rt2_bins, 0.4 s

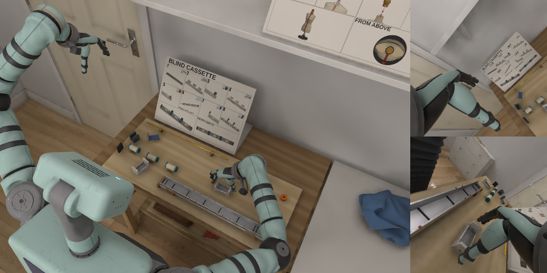R 535 -127 58, 0 0 -100, -6 100 0, 78, tips 13 -7 104, 17 82 106, 4 85 105. L 485 310 504, 0 0 -100, -100 0 0, 81, tips 13 10 103, 18 -89 104, 3 -90 105. Base. Camera -36 -375 1128, 54 31 -78, 50 -87 0

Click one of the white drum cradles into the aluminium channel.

0 128 128 122 128 128 128 9 128 128 128 128 128 128 128 128 128 128 128 128 128 128 128 0 128 128 128 128 128 128 128 128 128 128 128 128
